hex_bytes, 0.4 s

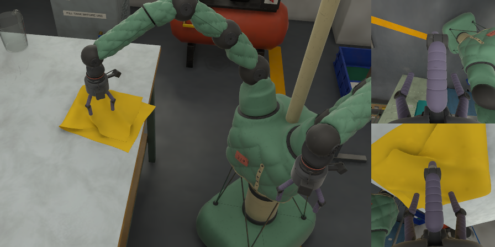R -278 1149 1134, 0 100 1, -98 0 19, 82. L 350 982 640, 0 100 0, -64 0 77, 102. Camera 2027, 3 73 68, 100 -4 0

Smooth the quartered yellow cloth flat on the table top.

81177F9B7800800800314800800800800800800000
